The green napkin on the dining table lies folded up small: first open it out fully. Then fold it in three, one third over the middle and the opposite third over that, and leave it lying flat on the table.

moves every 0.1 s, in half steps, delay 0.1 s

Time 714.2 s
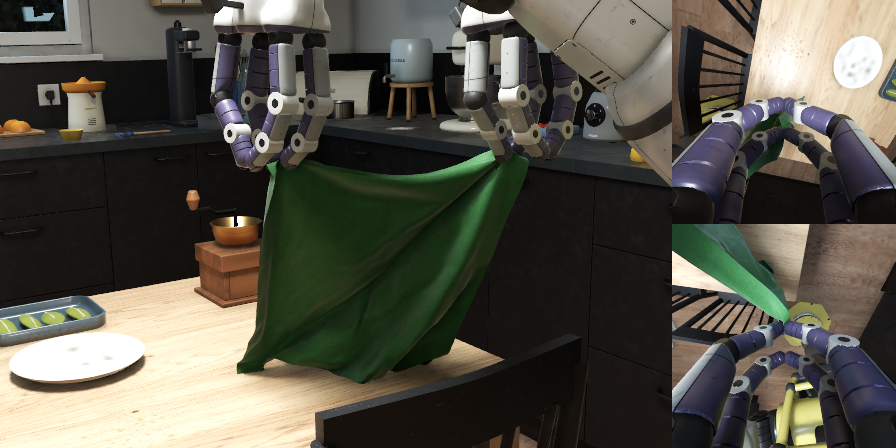C512 R564530530506599492574501568000t529489736i529513735m471510736r471492736e637480620 L478530523492599493425499566000t529508735i529490736m471487735r471511735e531473426

R509464492502468499500e511466468 L524460408498470497500
R511464491502468499500e508472471 L530464407498470497500
R512466493502466499500e508474474 L533466403498468497500
R510470494503468501500e513470476 L535470411498470497500
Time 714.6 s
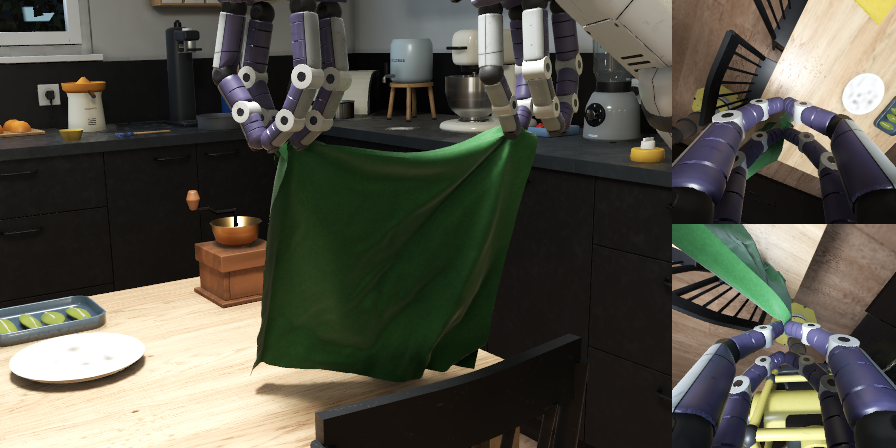C512 R566522528509599494554501584000t529489736i529513735m471510736r471492736e637475614 L483521502494599492412498548000t529508735i529490736m471487735r471511735e535467407

R510476494503470501500e519466474 L537476419496472498500
R508482493500474500500e520466476 L534484433496476498500
R504486495500480500500e511480484 L531488444497480495500
R503492498500484500500e499494491 L525492457497484495500
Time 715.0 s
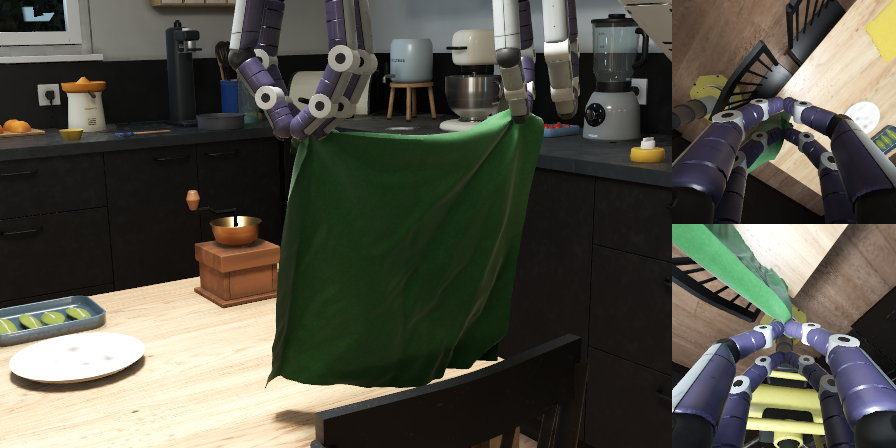C512 R568517527510599496535500594000t529489736i529513735m471510736r471492736e641468609 L491517486495600491404498529000t529508735i529490736m471487735r471511735e539464390

R502496499500488500500 L520496467496488498500
R502498499500494500500 L510498482
L503500493498498497500
Rt500521490i500472487m500471486r500529485
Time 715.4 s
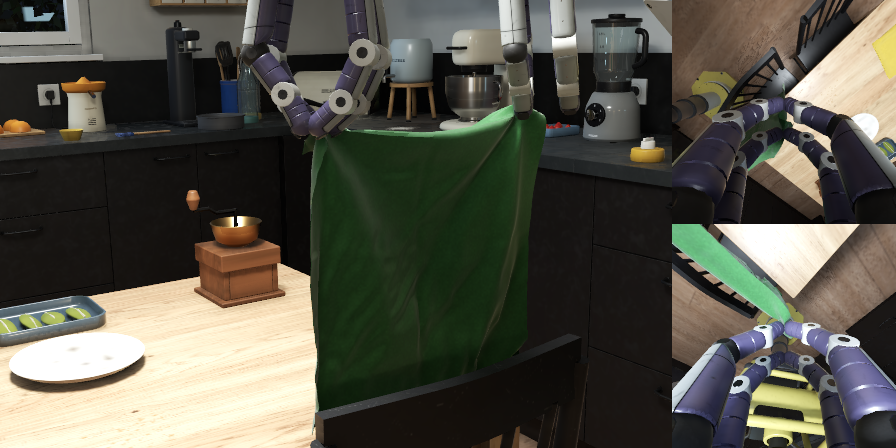C512 R569516527510599497528500596000t529489736i529513735m471510736r471492736e641468608 L495516480496599490403499522000t529508735i529490736m471487735r471511735e542464383

Rt500515493i500480491m500479490r500521490
Rt500513494i500482493m500481492r500518492
hold
R500498500 L500498500
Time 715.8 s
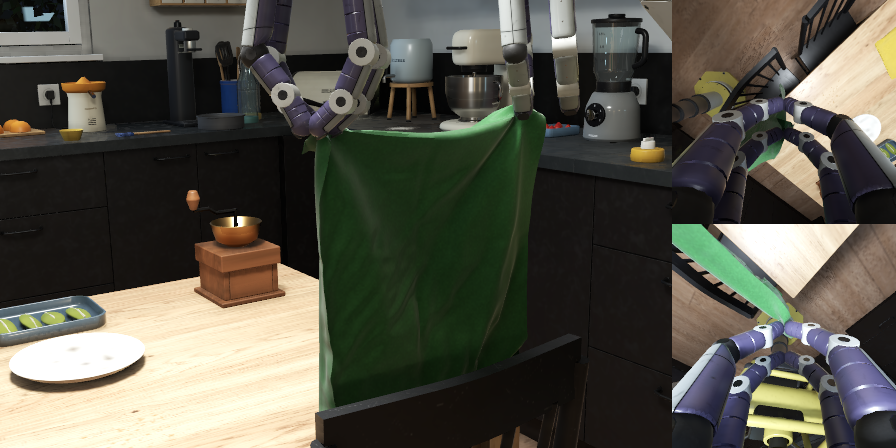C512 R569516527510599497528500596000t529489736i529513735m471511736r471491736e641468608 L495516480498599490402500522000t529508735i529490736m471487735r471511735e541464384

Rt500514494r500519491
hold
hold
hold
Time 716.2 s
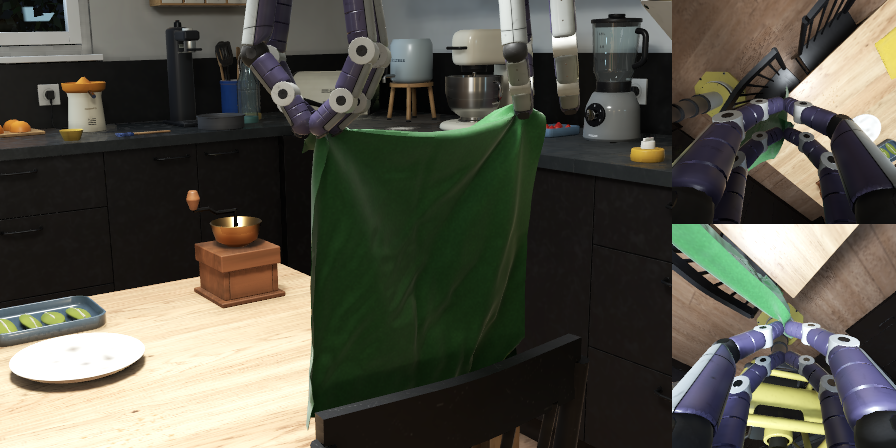C512 R569516527510599497528500596000t529489736i529513735m471511736r471491736e641468608 L495516480498599490402500522000t529508735i529490736m471487735r471511735e541464384

hold
hold
hold
hold
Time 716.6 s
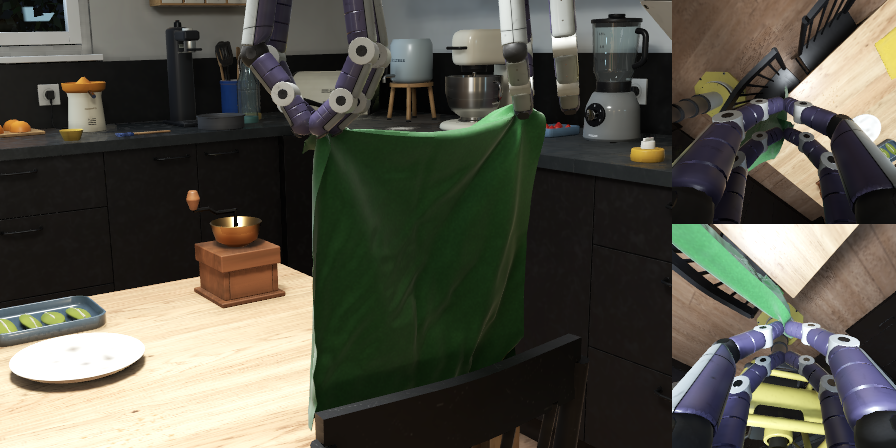C512 R569516527510599497528500596000t529489736i529513735m471511736r471491736e641468608 L495516480498599490402500522000t529508735i529490736m471487735r471511735e541464384

hold
hold
hold
hold
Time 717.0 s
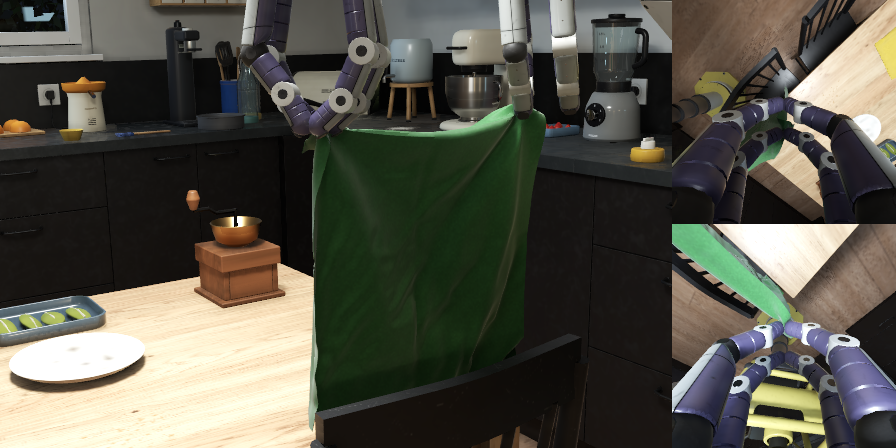C512 R569516527510599497528500596000t529489736i529513735m471511736r471491736e641468608 L495516480498599490402500522000t529508735i529490736m471487735r471511735e541464384

hold
hold
hold
R503516498500498500500 L502516496
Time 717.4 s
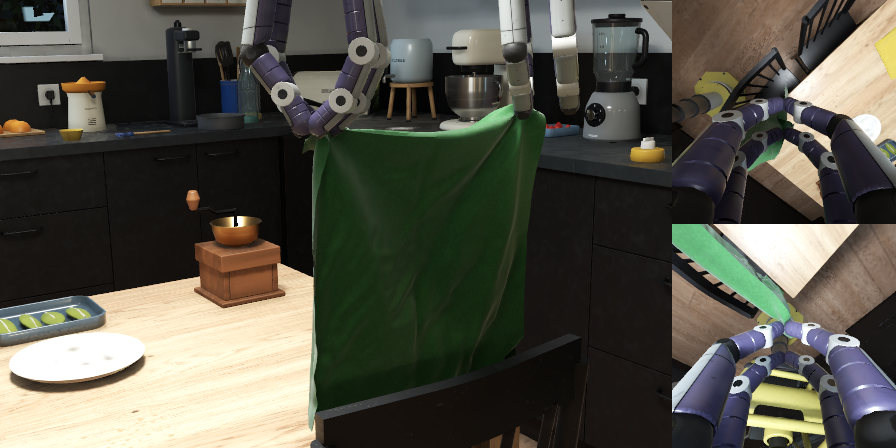C512 R569516527510599497528500596000t529489736i529513735m471511736r471491736e641468608 L495516480498599490402500522000t529508735i529490736m471487735r471511735e541464384

R503534498 L502534496501500502500
R500548500 L500550500e496512481
R497554507498500501500t500516493i500479491m500478490r500522490 L496558505501500502500e492512486
R491564520496498500500t500518492i500476489m500475488r500525488 L489566516e484518493
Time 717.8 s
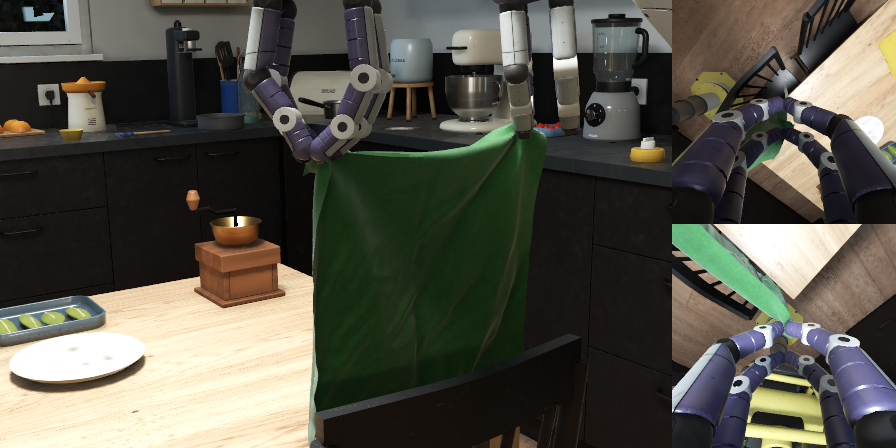C512 R569524527510599497527500596000t529489736i529513735m471511736r471491736e640470610 L495524480497599490402499522000t529508735i529490736m471487735r471511735e541466382

R484570531t500520490i500473487m500472486r500528485 L481572526504500502500e480520505
R474574546497498499500t500522489i500469485m500469484r500531483 L473576540e476520519
R469570554t500525488i500467483m500466482r500534482 L468572547502500503500
R465564561497498502500t500526487i500465482m500464481r500536481 L466566556
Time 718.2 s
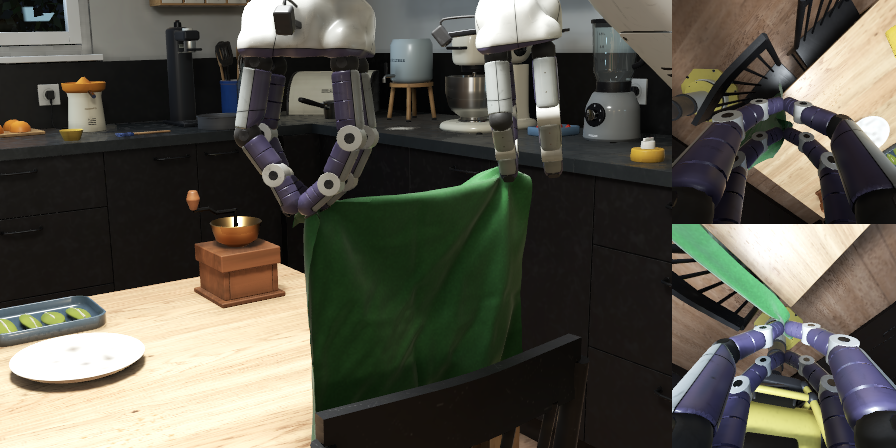C512 R565539534510599496525501597000t529489736i529513735m471511736r471492736e638477619 L490540487495599491403498522000t529508735i529490736m471487735r471511735e536469384

R462566565 L462564561504502502500
R460562566e498536536 L458562565505502504500
R459558567e499532529 L459560564506500506500
R458556570504498502500e496530524 L459556567507500508500
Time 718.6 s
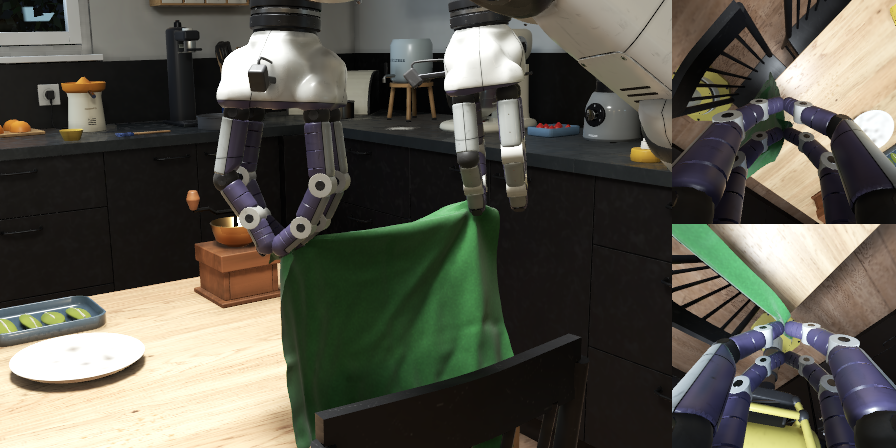C512 R556553548510599494525503597000t529489736i529513735m471510736r471492736e637487628 L482554500494599491403496523000t529508735i529490736m471487735r471511735e530474395

R456556571507498503500 L456554566505500509500
R457554568508500502500 L456554566505500509500
R458554570508500502500 L458554570507502508500e485522556
R455554572507498503500 L454554570507502508500
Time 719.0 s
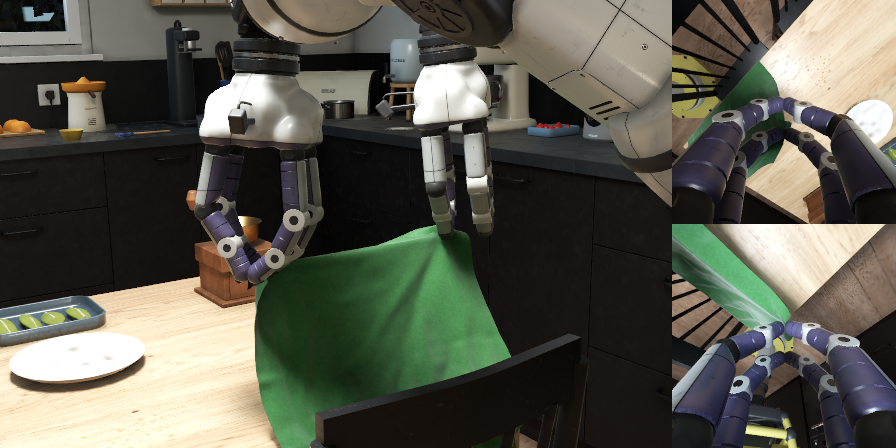C512 R547566564511599497524500597000t529489736i529513735m471510736r471492736e635494632 L472566514491599493403493523000t529508735i529490736m471487735r471511735e525479409

R456554571507498503500 L455552569505500509500
R456554571508500502500e492522507 L455552569505500509500
R455554569508500502500e491524505 L455554569508500509500
R455554569508500505500e491522505 L454554567
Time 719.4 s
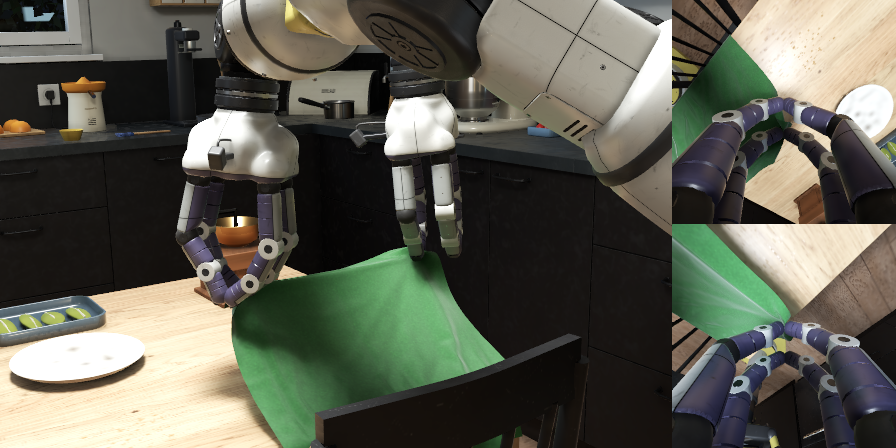C512 R538578579511599501523497597000t529489736i529513735m471510736r471492736e632502634 L463578529488599495403490523000t529508735i529490736m471487735r471511735e521486424

R457556568508498505500 L455554569505500509500
R457554568508498505500 L458554570505502509500
R458552565507500503500 L459552564506502510500
R463546558507500503500 L461548556
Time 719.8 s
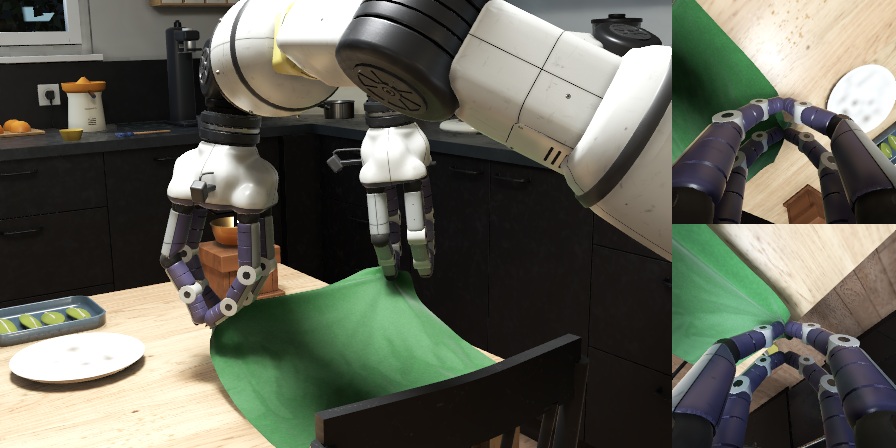C512 R528590594511599504522494597000t529489736i529513735m471510736r471492736e629509635 L453590544486599498404487523000t529508735i529490736m471487735r471511735e519495439

R469542549 L467540550505500509500
R475534541508500505500 L474532542
R479526534 L477526532504500507500
R482518525 L483522526
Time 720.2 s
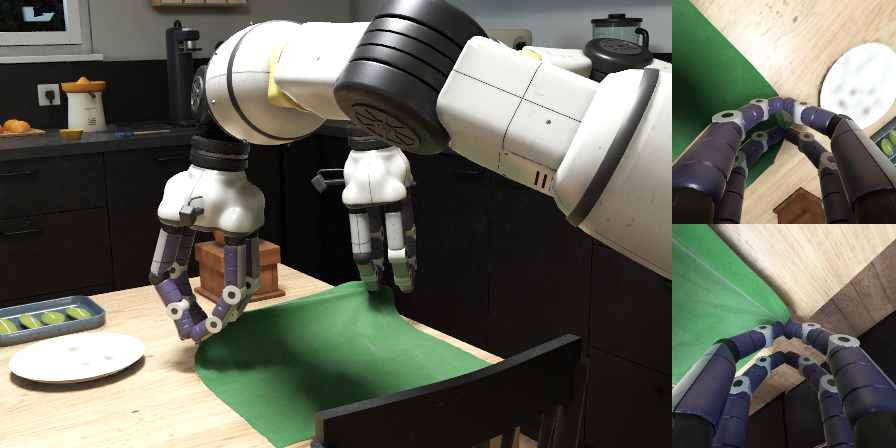C512 R522599605511599507522491597000t529489736i529513735m471510736r471492736e626515635 L447599554483599500404484523000t529508735i529490736m471487735r471511735e518505451

R488516519 L486516520
R495508510 L493506511
hold
Rt500523488i500468484m500467483r500532482
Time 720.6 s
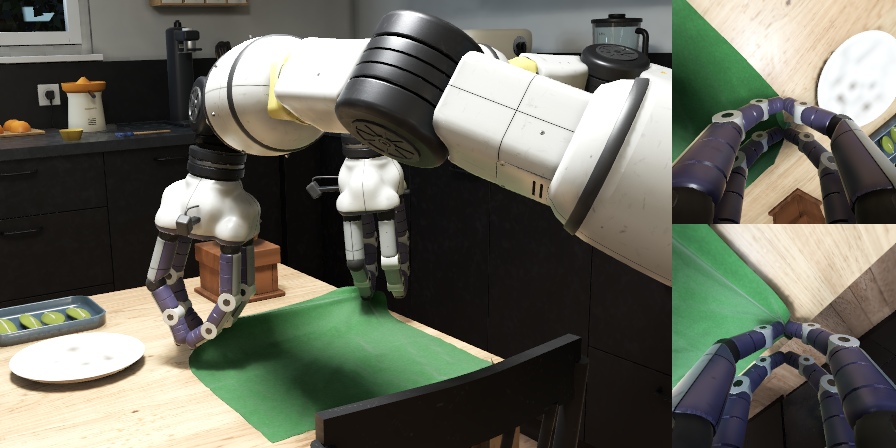C512 R520602608510599508522490597000t529489736i529513735m471510736r471492736e625518634 L445602558482598500404482523000t529508735i529490736m471487735r471511735e519508456

Rt500518492i500476489m500475488r500525488
Rt500513494i500482493m500482492r500518492
hold
Rm500481492 L500500500
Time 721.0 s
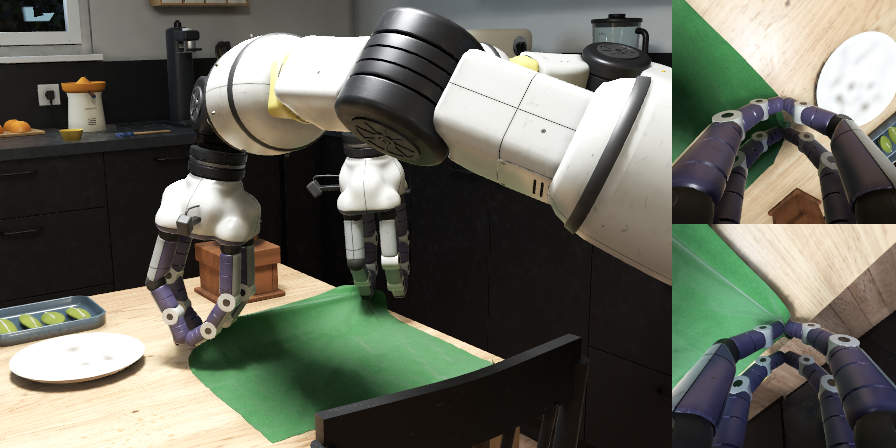C512 R520602608509599508522490597000t529489736i529513735m471511736r471491736e625517635 L445602558481598501404481523000t529508735i529490736m471487735r471511735e518508455

Rt500514494
hold
hold
hold
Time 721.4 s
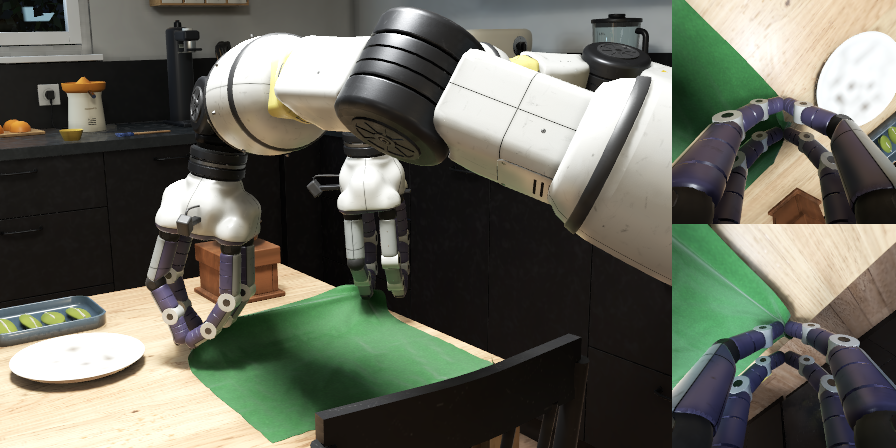C512 R520601608509599508522490597000t529489736i529513735m471511736r471491736e625517635 L445602558481598501404481523000t529508735i529490736m471487735r471511735e518508455

hold
hold
hold
hold
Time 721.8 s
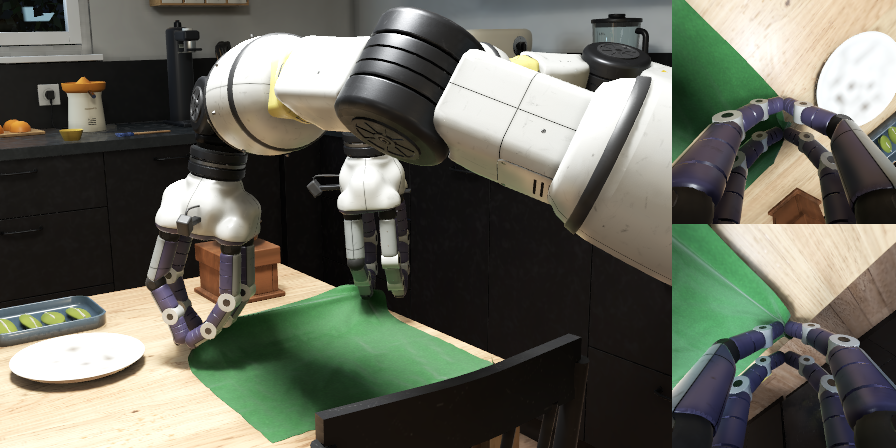C512 R520601608509599508522490597000t529489736i529513735m471511736r471491736e625517635 L445602558481598501404481523000t529508735i529490736m471487735r471511735e518508455

hold
R498512501496500500500 L498512501498498492500
R496526500490500499500 L498526501495498484500
R494536501487500498500t500515493i500480491m500479490r500521490 L497536502494498478500
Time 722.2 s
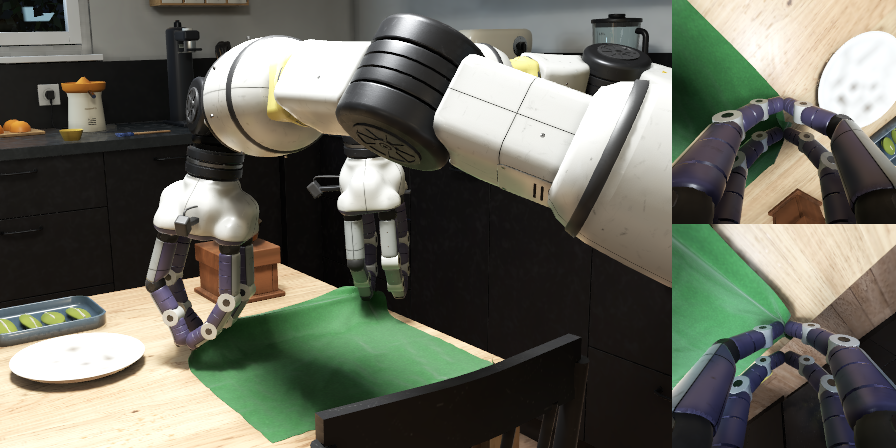C512 R520603608509599506522492597000t529489736i529513735m471511736r471491736e625518635 L445603558485599500404485522000t529508735i529490736m471487735r471511735e518509456

R496534500487500498500t500517493i500477490m500476489r500524489 L497536499494500478500
R496524498490502499500t500514494i500482492m500481491r500519491 L504528500497500483500
R496518498 L506522499
R500510496498500501500m500481492 L503512498
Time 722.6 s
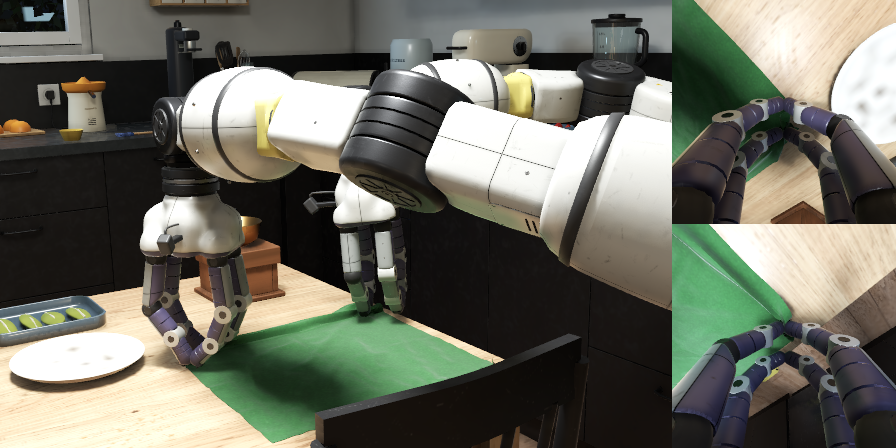C512 R518609608511599498523500597000t529489736i529513735m471511736r471491736e624524637 L446610557500600497403500523000t529508735i529490736m471487735r471511735e519522467

R501506497t500514494i500480492m500479491r500521491 L500502500498500501500
Rt500516493i500478491m500478490r500522490 Lt500477488i500535482m500531484r500469484
Rt500518492i500475489m500474488r500526488 L500504500t500476488i500536481m500533484r500468484
Rt500520490i500472487m500471486r500529485 Lt500475487i500537480m500534482r500466482
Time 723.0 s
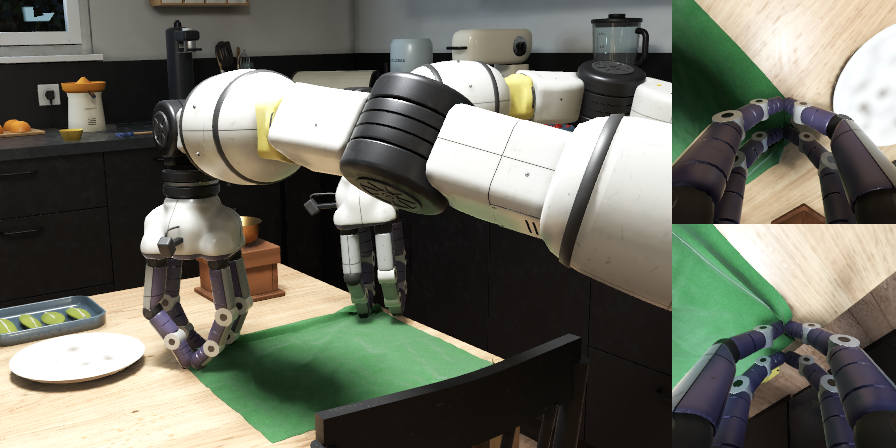C512 R518610607510599498522500597000t529489736i529513735m471511736r471491736e625525637 L446610557499600497403500523000t529508735i529490736m471487735r471511735e519523467

Rt500522489i500469485m500468484r500532483
Rt500524488i500466483m500465482r500534481
Rt500525487i500465482m500464481r500536480
R499504503t500520489i500471485m500471484r500529483 L498504501t500480489i500531483m500529485r500472485
